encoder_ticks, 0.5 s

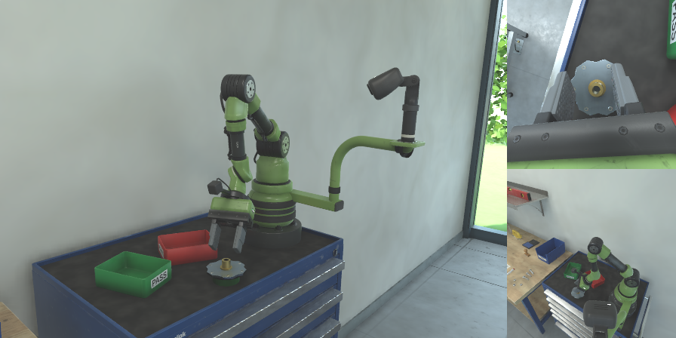R joints -16 48 143 155 58 -18, 286 104 90, 56 29 -77, 46 -89 0, 45. Camera 908 743 451, -73 -65 -21, -67 74 2
1869,2594,3673,3809,2710,1840,45

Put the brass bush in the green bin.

1870,2694,3644,3790,2795,1799,5
